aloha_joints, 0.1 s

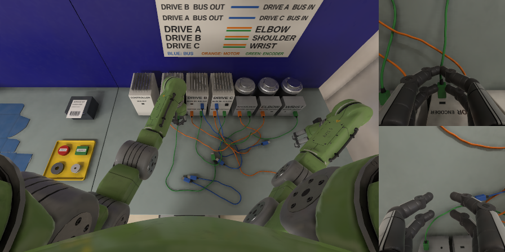R joints 47 -9 64 46 137 126 -1, 387 -516 944, 2 1 -100, 0 100 1, 29, tips 19 -22 147, 18 22 147, -18 22 147, -18 -22 146. L joints -17 0 58 34 37 -113 -37, 527 59 900, -1 1 -100, 3 100 1, 0, tips 19 1 147, 18 -8 147, -18 -13 145, -18 13 145. Torso joints 817. Base. Head 0 62. Camera 98 -2 1645, 47 0 -88, 0 -100 0
[-0.300, -0.001, 1.013, 0.599, 0.645, -1.974, -0.649, 0.00, 0.019, 0.001, 0.147, 0.018, -0.008, 0.147, -0.018, -0.013, 0.145, -0.018, 0.013, 0.145, 0.817, -0.158, 1.120, 0.811, 2.387, 2.201, -0.014, 0.23, 0.019, -0.022, 0.147, 0.018, 0.022, 0.147, -0.018, 0.022, 0.147, -0.018, -0.022, 0.146, 0.817, 0.000, 0.000, 0.000, 0.002, 1.080]

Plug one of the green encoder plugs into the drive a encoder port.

[-0.291, 0.058, 0.970, 0.565, 0.642, -1.963, -0.675, 0.00, 0.018, -0.031, 0.123, 0.018, 0.037, 0.111, -0.018, 0.029, 0.116, -0.018, -0.028, 0.117, 0.817, -0.158, 1.120, 0.811, 2.387, 2.201, -0.013, 0.23, 0.019, -0.022, 0.147, 0.018, 0.022, 0.147, -0.018, 0.022, 0.146, -0.018, -0.022, 0.146, 0.817, 0.000, 0.000, 0.000, 0.003, 1.079]
